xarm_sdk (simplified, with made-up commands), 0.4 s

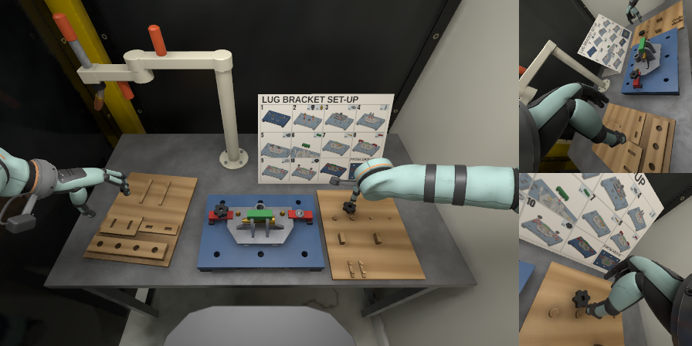R 468 -273 121, -1 1 -100, 89 -46 -1, 36, tips 13 6 105, 12 73 106, 5 36 62. L 347 317 262, -1 -1 -100, -77 64 0, 60, tips 13 -3 104, 20 -75 105, 5 -76 105. Base. Head 0 50. Camera 82 0 690, 62 0 -78, 0 -100 0
right.set_servo_cartesian([467.7, -273.2, 120.9, -179.5, -0.2, 62.4])
right.set_gripper_position(379)
right.move_thumb(12.5, 6.0, 104.6)
right.move_index(12.5, 72.8, 105.6)
right.move_middle(5.1, 36.3, 61.9)
left.set_servo_cartesian([346.8, 316.6, 262.4, 180.0, -0.5, -129.9])
left.set_gripper_position(628)
left.move_thumb(12.5, -3.3, 104.5)
left.move_index(19.7, -75.5, 105.5)
left.move_middle(5.3, -75.5, 105.4)
base.move(0.0, 0.0, 0.0)
head.move(0.1, 49.9)

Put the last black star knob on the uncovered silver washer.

right.set_servo_cartesian([469.2, -286.3, 73.6, -179.9, -0.1, 60.0])
right.set_gripper_position(378)
right.move_thumb(12.6, 5.9, 104.6)
right.move_index(12.6, 73.3, 105.6)
right.move_middle(5.1, 36.4, 61.5)
left.set_servo_cartesian([346.8, 317.1, 262.3, 180.0, -0.6, -129.9])
left.set_gripper_position(630)
left.move_thumb(12.5, -3.0, 104.5)
left.move_index(19.6, -75.7, 105.4)
left.move_middle(5.4, -75.0, 105.4)
base.move(-0.1, 0.0, 0.0)
